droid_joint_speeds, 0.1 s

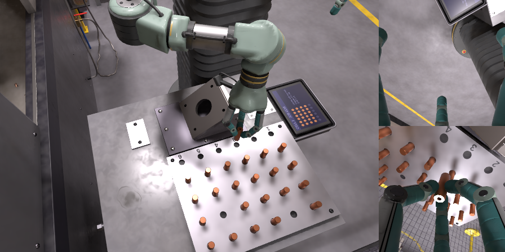R joints 88 30 -89 90 -146 109 116, 606 -182 136, 28 -17 -95, 2 99 -17, 10, tips 0 -13 146, 11 7 146, -11 7 147. L joints 117 41 -95 105 -108 120 -66, 453 196 321, 0 0 -100, 0 -100 0, 142, tips 0 82 147, 71 -41 147, -71 -41 147. Torso joints 400. Camera 862 -403 705, -48 15 -87, 32 95 -1

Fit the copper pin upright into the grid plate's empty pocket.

[0.06, -0.35, -0.08, -0.10, 0.03, 0.07, 0.22, 1.00, 0.000, 0.000, 0.000, 0.000, 0.000, 0.000, 0.000, 0.000, 0.000, 0.02, 0.02, 0.04, -0.04, -0.03, 0.10, -0.09, 0.00, 0.000, 0.000, 0.000, 0.000, 0.000, 0.000, 0.000, 0.000, 0.000, -0.020]
